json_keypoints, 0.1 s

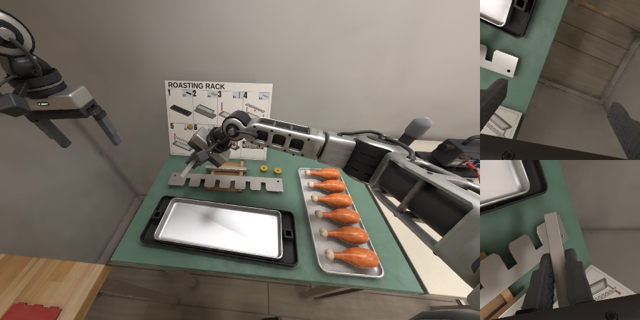R 479 121 127, 12 69 -71, 22 68 70, 13. L 450 337 251, 0 0 -100, 0 100 0, 110. Base. Head -4 46. Camera 120 -6 498, 69 -5 -72, -7 -100 0
{"right": {"points": [464.1, 38.5, 212.3, 475.0, 109.8, 115.0, 482.6, 132.6, 138.2]}, "left": {"points": [449.7, 337.4, 371.4, 449.5, 402.3, 251.4, 449.8, 272.3, 251.5]}, "base": [0.0, 0.0, 0.000], "head": [-0.070, 0.801]}

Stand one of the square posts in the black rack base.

{"right": {"points": [435.6, 60.5, 215.3, 452.9, 137.7, 124.4, 449.7, 152.2, 138.4]}, "left": {"points": [449.5, 337.4, 371.4, 449.4, 402.3, 251.4, 449.7, 272.3, 251.5]}, "base": [-0.1, 0.0, 0.000], "head": [-0.068, 0.798]}
